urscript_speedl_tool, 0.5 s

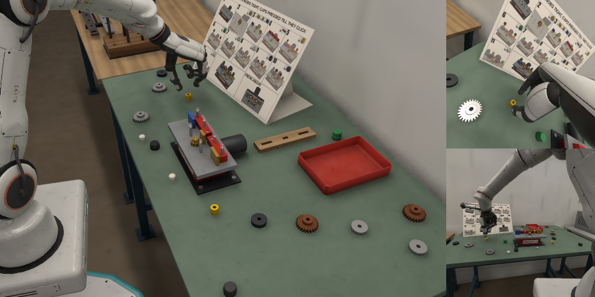R -110 695 1171, 0 100 0, 92 0 39, 20, tips 21 38 177, 22 95 178, 9 62 106, -14 57 93, -30 56 85. Base. Camera 755, 0 64 77, 100 0 0

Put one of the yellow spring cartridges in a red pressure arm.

speedl(in_tool([-0.001, 0.000, 0.019, 0.00, 0.00, 0.00]), a=5)
rq_move(228)
set_thumb([0.000, 0.008, 0.000])
set_index([0.002, -0.006, 0.000])
set_middle([0.000, 0.000, 0.000])
set_ring([0.000, 0.000, 0.000])
set_little([0.000, 0.000, 0.000])
set_base([0.000, 0.000, 0.000])
